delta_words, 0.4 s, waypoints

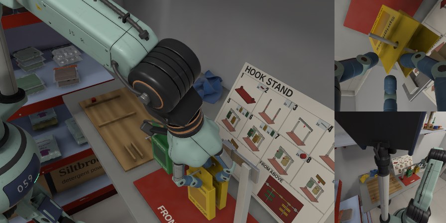R 60 425 398, 28 94 19, 80 -34 49, 32, tips 0 -26 147, 20 12 147, -19 11 147. Base. Camera 672, -2 58 82, 100 4 0

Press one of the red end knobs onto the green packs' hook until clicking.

R left 6 up 33 away 12 tipnear 1 ccw 3 open 1t500500500i500500501m500500500 B500500500
